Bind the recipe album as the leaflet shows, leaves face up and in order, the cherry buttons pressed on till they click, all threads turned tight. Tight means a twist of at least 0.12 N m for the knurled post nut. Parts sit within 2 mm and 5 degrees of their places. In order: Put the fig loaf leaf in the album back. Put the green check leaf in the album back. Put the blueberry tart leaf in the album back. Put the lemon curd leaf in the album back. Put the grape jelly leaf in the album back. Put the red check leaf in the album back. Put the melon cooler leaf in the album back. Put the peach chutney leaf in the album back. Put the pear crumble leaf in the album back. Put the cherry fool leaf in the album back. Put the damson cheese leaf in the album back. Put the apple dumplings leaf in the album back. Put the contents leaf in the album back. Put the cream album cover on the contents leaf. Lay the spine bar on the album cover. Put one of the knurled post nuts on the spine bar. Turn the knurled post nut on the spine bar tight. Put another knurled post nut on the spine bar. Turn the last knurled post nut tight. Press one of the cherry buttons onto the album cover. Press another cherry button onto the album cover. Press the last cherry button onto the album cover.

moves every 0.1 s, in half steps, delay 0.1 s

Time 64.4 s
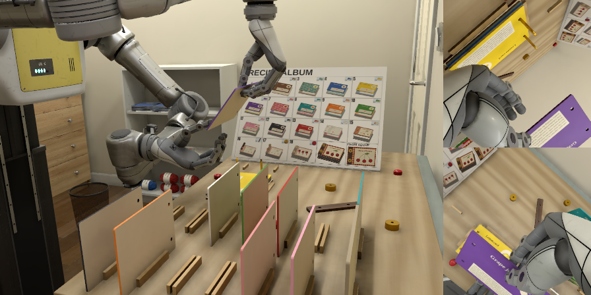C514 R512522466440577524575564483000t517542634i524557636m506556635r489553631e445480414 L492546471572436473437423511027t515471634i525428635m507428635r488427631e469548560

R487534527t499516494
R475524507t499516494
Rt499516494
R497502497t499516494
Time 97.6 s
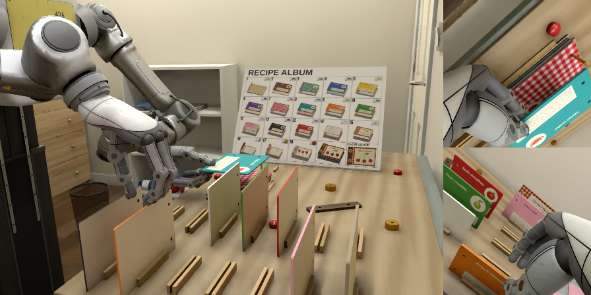C514 R466549387500600500596500472024t515530634i525571636m507570635r488572631e359490362 L488566465592496462494400494000t517458634i525443636m506444635r489446631e462555559

Lt501483494
Lt501483494
R499508502 L503500510t501483494
R499528504498500501500 L508502529495498504500t501483494m500502499
R498542507 L512502536493496506500t501483494
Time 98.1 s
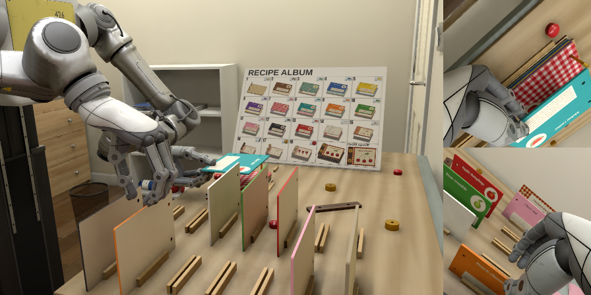C514 R467551387500600500596500472024t515530634i525571636m507570635r488572631e359490362 L489566466592496462494400494000t517458634i525443636m506444635r489446631e462555560

R498544507 L510500528495496504500t501483494
R499534502 L504500515t500483494
Lt500483494
R499504502 L499500502t500483494
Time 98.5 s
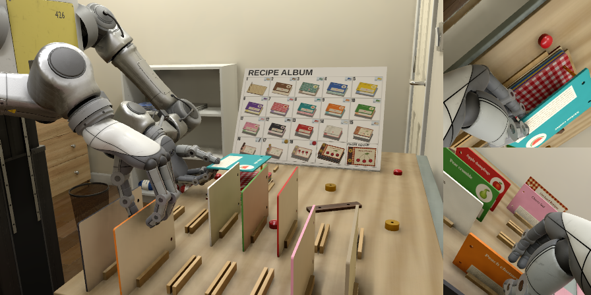C514 R467559387500600500596500472024t515530634i525571636m507570635r488572631e359496362 L491566471593498464496400497000t517458634i525443636m506444635r489446631e462555565

L499502502t500483494
L499504502t500483494
L499506502t500483494
R499496502 L499506502t500483494
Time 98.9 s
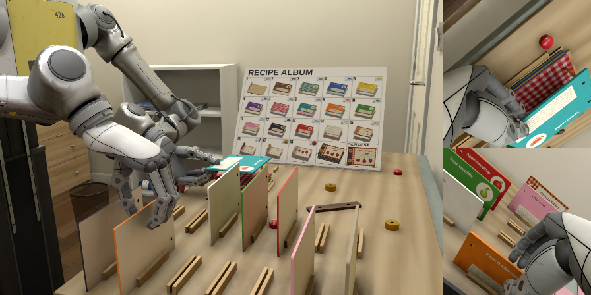C514 R467559387500600500596500472024t515530634i525571636m507570635r488572631e359496363 L491567471593497464496400497000t517458634i525443636m506444635r489446631e462555566

L499504502t500483494
L499504502493500504500t500483494
L499504504479500508500t500483494
L500504506474500510500t500483494
